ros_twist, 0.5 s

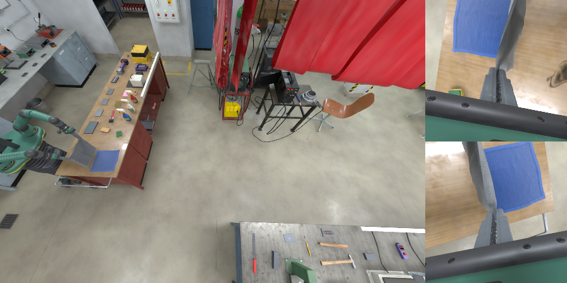R 689 -133 337, 29 20 -94, 96 -1 29, 5. L 690 117 338, 29 -20 -94, -95 0 -30, 4. Base. Camera 2165 -641 1745, 0 48 -88, 100 3 2

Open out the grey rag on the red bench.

right_twist: {linear: {x: -0.042, y: 0.002, z: -0.038}, angular: {x: -0.01, y: 0.04, z: 0.01}}
right_gripper: {position: 0.000}
left_twist: {linear: {x: -0.041, y: 0.001, z: -0.039}, angular: {x: -0.01, y: 0.06, z: -0.02}}
left_gripper: {position: 0.000}
cmd_vel: {linear: {x: 0.000, y: 0.000}, angular: {z: 0.000}}
